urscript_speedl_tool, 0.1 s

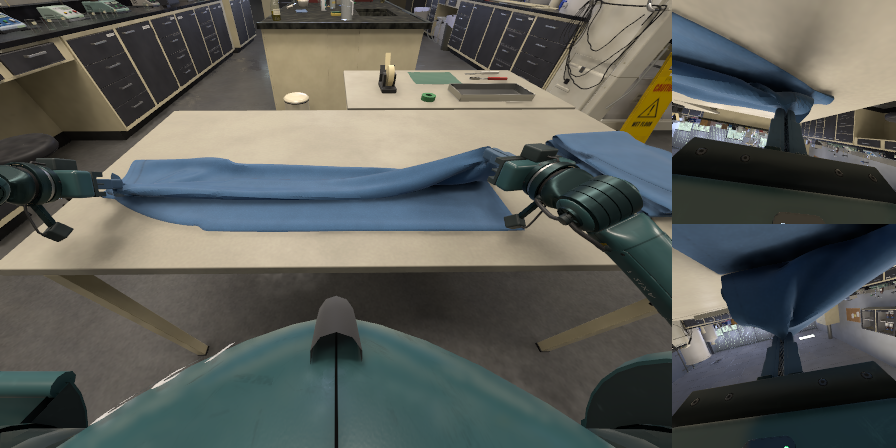R 332 255 428, -12 21 97, -99 0 -12, 3. L -501 313 402, -1 61 79, -100 0 -1, 2. Base. Head 0 48. Camera 371, 0 74 67, 100 0 0

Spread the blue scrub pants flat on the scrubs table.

speedl(in_tool([0.036, 0.006, -0.041, 0.01, 0.09, -0.03]), a=5) # right
rq_move(251) # right
speedl(in_tool([0.000, 0.000, 0.000, 0.00, 0.00, 0.00]), a=5) # left
rq_move(252) # left
set_base([0.000, 0.000, 0.00])
set_head([0.00, 0.00])
